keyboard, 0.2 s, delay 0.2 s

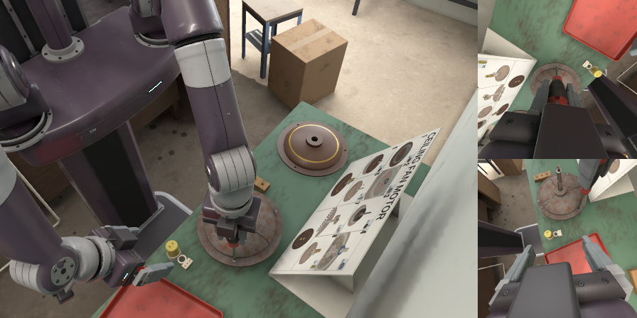R -174 659 274, 39 82 42, 73 0 -68, 94. L -13 658 311, 0 100 0, -97 0 24, 33. Base. Camera 865, 0 80 60, 100 0 0

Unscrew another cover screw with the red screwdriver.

L> a1 w2 e17 x10
